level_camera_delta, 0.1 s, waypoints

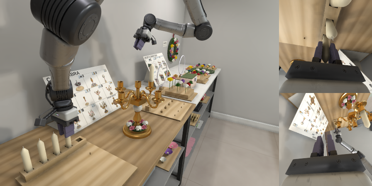R -8 83 1028, -38 82 -42, 74 0 -67, 15. L -276 372 559, 0 100 0, -86 0 52, 20. Base. Camera 473, 1 34 94, 100 -2 0

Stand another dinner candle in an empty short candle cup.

R500500500499500500500 L501430500498500501496 B500500500
